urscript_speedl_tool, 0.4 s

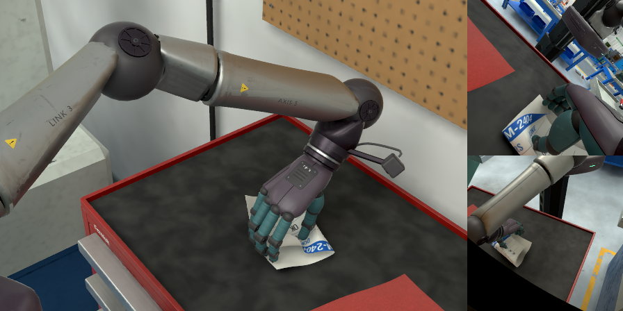R 93 701 704, -10 100 -2, -74 -8 -67, 58, tips 14 11 124, 21 84 125, 4 84 125, -13 84 122, -28 86 110. Camera 720, 1 60 80, 100 -1 0

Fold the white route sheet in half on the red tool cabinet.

speedl(in_tool([-0.012, -0.005, -0.001, 0.00, 0.05, 0.33]), a=5)
rq_move(120)
set_thumb([0.002, 0.019, -0.001])
set_index([0.000, -0.007, 0.000])
set_middle([0.000, -0.002, 0.000])
set_ring([0.000, -0.012, 0.000])
set_little([0.000, -0.015, 0.000])
